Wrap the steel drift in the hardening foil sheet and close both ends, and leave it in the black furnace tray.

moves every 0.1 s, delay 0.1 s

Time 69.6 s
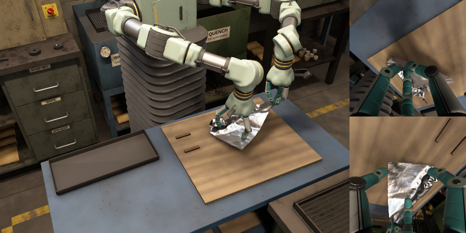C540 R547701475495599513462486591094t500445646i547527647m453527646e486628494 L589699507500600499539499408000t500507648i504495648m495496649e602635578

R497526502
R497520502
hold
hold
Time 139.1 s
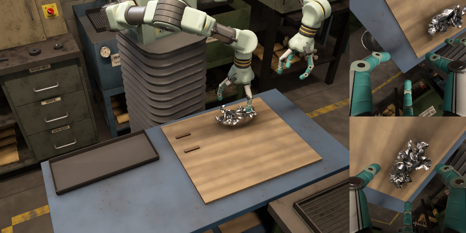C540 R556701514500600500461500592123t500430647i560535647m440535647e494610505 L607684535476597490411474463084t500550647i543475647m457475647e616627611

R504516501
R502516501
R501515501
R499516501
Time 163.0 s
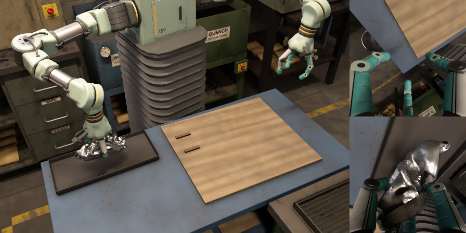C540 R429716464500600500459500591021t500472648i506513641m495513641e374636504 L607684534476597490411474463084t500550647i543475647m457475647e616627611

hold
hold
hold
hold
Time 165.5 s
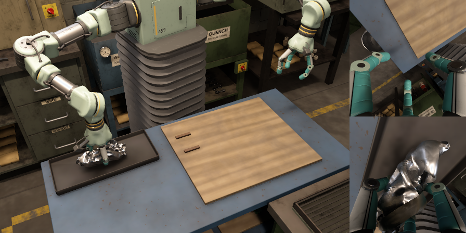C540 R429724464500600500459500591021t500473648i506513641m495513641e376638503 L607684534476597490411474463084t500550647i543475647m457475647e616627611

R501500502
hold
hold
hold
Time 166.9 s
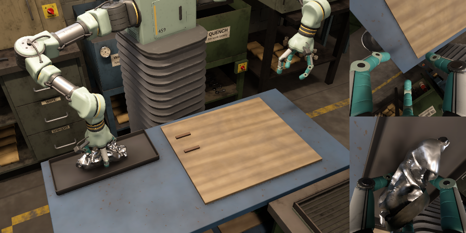C540 R429725464500600500459500591054t500466646i531519647m469518647e376638503 L607684534476597490411474463084t500550647i543475647m457475647e616627611

Rt500498500
R500498502t500495500i503502500m497502500
Ri502502500
R499497503t500496500i503502500m497502500
R499497503t500496500i503502500m497502500
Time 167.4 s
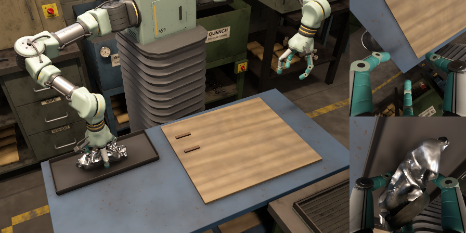C540 R429725464500600500459500591062t500461647i534520647m467519647e376638503 L607684534476597490411474463084t500550647i543475647m457475647e616627611

R499497504t500496500m497502500
Rt500493500i505503500m494504500
R499498503t500496500i503502500m496502500
Rt500491500i508505500m492505500
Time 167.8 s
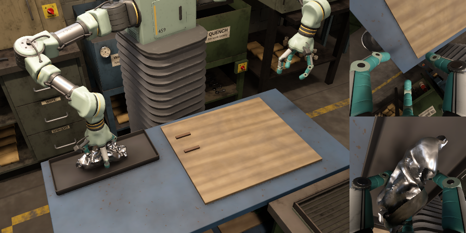C540 R429724465500600500459500591070t500457647i537521647m463521647e376638503 L607684534476597490411474463084t500550647i543475647m457475647e616627611

R499498502
R499498502t500495500
hold
hold
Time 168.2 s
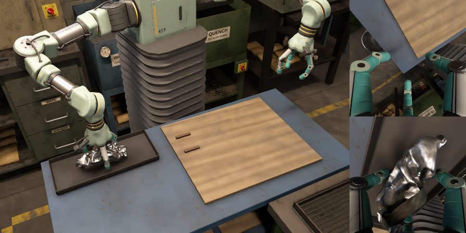C540 R429724465500600500459500591087t500448647i545526647m456526647e375638503 L607684534476597490411474463084t500550647i543475647m457475647e616627611

Rt500496500i504502500m496502500
Rt500495500m495503500
R500498502m496502500
Ri502501500
Rt500496500i504502500m497502500
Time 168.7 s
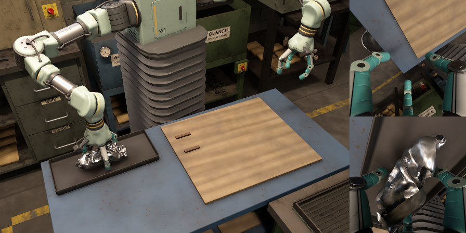C540 R429724465500600500459500591097t500443647i549528647m451528647e375638504 L607684534476597490411474463084t500550647i543475647m457475647e616627611

R499498502t500495500i505503500m495503500
hold
hold
Rt500499500
hold
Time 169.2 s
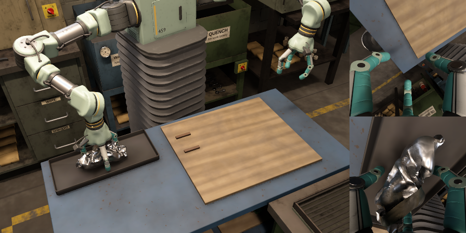C540 R428724465500600500459500591107t500438647i553531647m447531647e375638504 L607684534476597490411474463084t500550647i543475647m457475647e616627611

hold
R500497501
R500495501t500499500i501501500m499500500
R500492501
R500490501
R501488501
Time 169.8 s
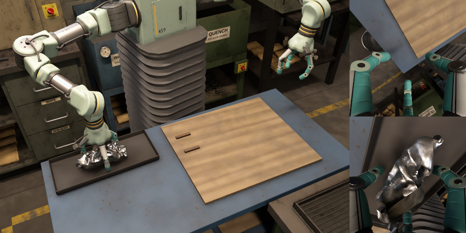C540 R428723465500600500459500591109t500438647i554531647m446531647e375638504 L607684534476597490411474463084t500550647i543475647m457475647e616627611

R501486501t500499500m499501500
R501483501
R500482500
R500481501
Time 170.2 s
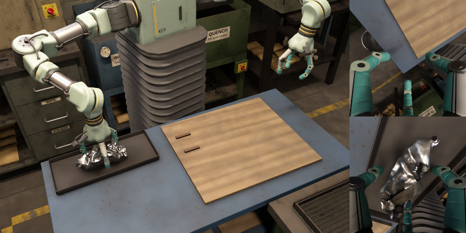C540 R429719465500600500459500591110t500437647i554531647m445532647e374638505 L607684534476597490411474463084t500550647i543475647m457475647e616627611

R500480501t500499500i501501500
R500480502
R500480502
R500480502
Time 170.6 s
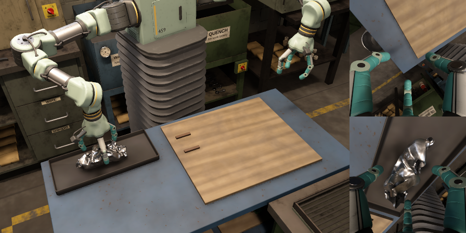C540 R429714465500600500459500591111t500436647i555532647m445532647e373637506 L607684534476597490411474463084t500550647i543475647m457475647e616627611

R500480501
R500480501
R500479500
R501478500
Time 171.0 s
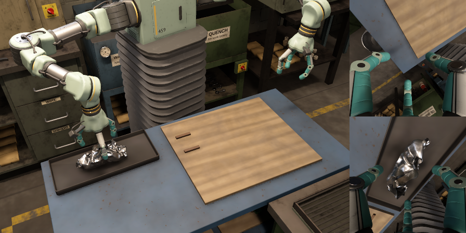C540 R429708465500600500459500591111t500436647i555532647m445532647e372636507 L607684534476597490411474463084t500550647i543475647m457475647e616627611

R501477500
R501477500
R501476500
R501475500
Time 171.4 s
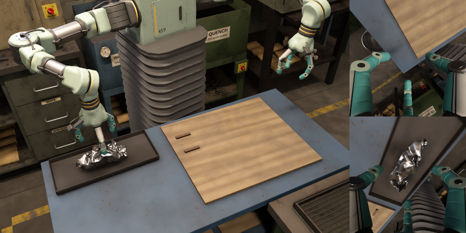C540 R429702465500600500459500591111t500436647i555532647m445532647e372635507 L607684534476597490411474463084t500550647i543475647m457475647e616627611

R501475500
R500482500
R500488500
hold
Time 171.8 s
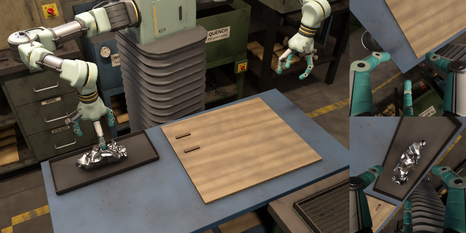C540 R429695464500600500459500591111t500436647i555532647m445532647e372634507 L607684534476597490411474463084t500550647i543475647m457475647e616627611

R500497501
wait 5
R500499501
hold
hold
hold
R503499496t500506500i497498500m503498500
R507500490t500510500i493496500m507496500
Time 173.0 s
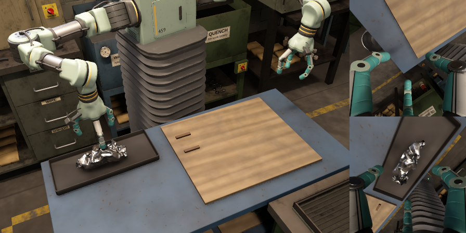C540 R429695464500600500459500591111t500436647i555532647m445532647e372634507 L607684534476597490411474463084t500550647i543475647m457475647e616627611

R509501486t500512500i491494500m509494500
R510502484i491494500m509494500
R510503485t500505500i491494500m510494500
R510504486t500503500i490494500m510495500
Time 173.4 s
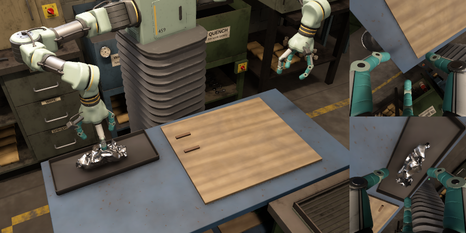C540 R432696459500600500459500591085t500449647i544525647m457525647e376632503 L607684534476597490411474463084t500550647i543475647m457475647e616627611

R509505488t500505500i490494500m511494500
R508506490t500509500i489494500m511494500
R506506491t500512500i489494500m511494500
R505506493t500512500i489494500m511494500
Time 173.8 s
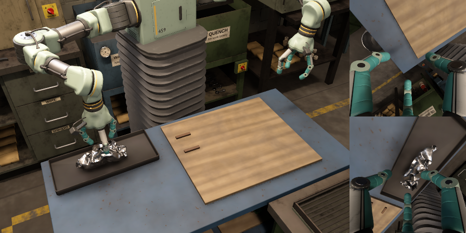C540 R434698456500600500459500591063t500456647i533519647m468518647e379632501 L607684534476597490411474463084t500550647i543475647m457475647e616627611

R504507494t500513500i489494500m511493500
R503508496t500513500i494497500m505497500
R502511497t500511499i495497499m505497499
R501512497t500507498i489494496m511494496
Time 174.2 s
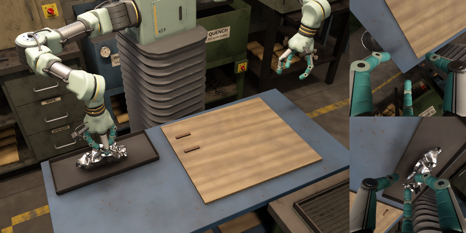C540 R436700454500600500459500591035t500473647i522513647m478512647e381632499 L607684534476597490411474463084t500550647i543475647m457475647e616627611

R501512498t500503500i498498500m502499500
R500511499t500505498i493496497m506496497e506499496
R499509501t500512495i487493493m513493493
R498507503t500499501i503502501m497502501
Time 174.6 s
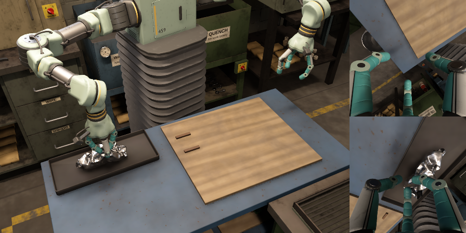C540 R436704453500600500459500591019t500480645i514508645m486508644e382633498 L607684534476597490411474463084t500550647i543475647m457475647e616627611

R498505506t500495503
R497503508
R496502510
R495502512
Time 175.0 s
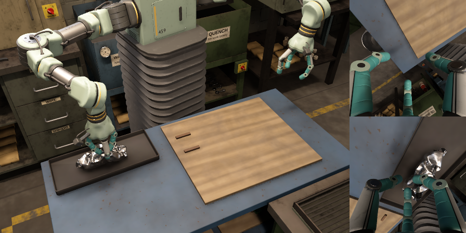C540 R435706454500600500459500591026t500478647i518511646m482510646e382633498 L607684534476597490411474463084t500550647i543475647m457475647e616627611

R495502512
R496503512
R496504511
R496506511
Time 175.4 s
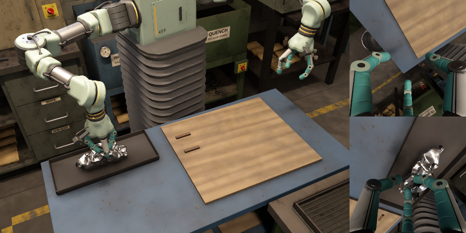C540 R434708457500600500459500591028t500478647i519511646m481511646e380634500 L607684534476597490411474463084t500550647i543475647m457475647e616627611

R496507510
R496507510
R496508509
R497508509
